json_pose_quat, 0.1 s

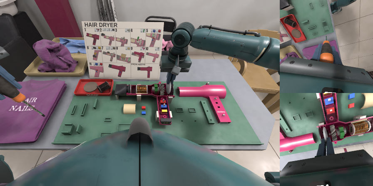R 482 -137 121, 0 0 -100, 0 100 0, 5. L 295 332 284, 1 0 -100, -86 50 -1, 29. Base. Head 0 52. Camera 105 0 508, 62 0 -78, 0 -100 0
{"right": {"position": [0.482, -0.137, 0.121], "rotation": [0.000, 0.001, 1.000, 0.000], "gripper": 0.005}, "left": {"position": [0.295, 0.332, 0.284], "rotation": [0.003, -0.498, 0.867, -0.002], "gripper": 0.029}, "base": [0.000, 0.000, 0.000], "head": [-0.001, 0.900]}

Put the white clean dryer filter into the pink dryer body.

{"right": {"position": [0.481, -0.136, 0.114], "rotation": [0.000, 0.001, 1.000, -0.002], "gripper": 0.000}, "left": {"position": [0.295, 0.331, 0.284], "gripper": 0.000}}
